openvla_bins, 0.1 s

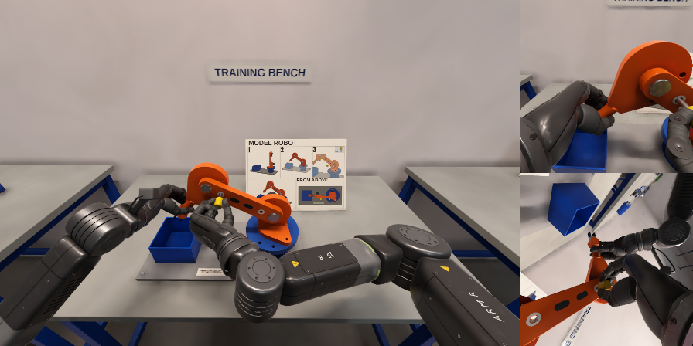R -99 75 455, 2 -59 81, -98 13 12, 11, tips 16 34 125, 25 60 125, 8 61 125, -10 43 55, -22 42 51. L -201 94 544, 55 40 73, 32 71 -63, 15, tips 15 -34 124, 22 -62 125, 5 -66 124, -12 -72 122, -29 -64 109. Base. Head 0 29. Camera 1368, 0 -84 -54

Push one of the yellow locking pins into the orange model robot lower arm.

128 127 129 128 128 128 0 128 128 128 128 128 128 128 128 128 128 128 128 128 128 128 128 128 128 128 128 128 0 128 128 128 128 128 128 128 128 128 128 128 128 128 128 128 128 128 128 128 128
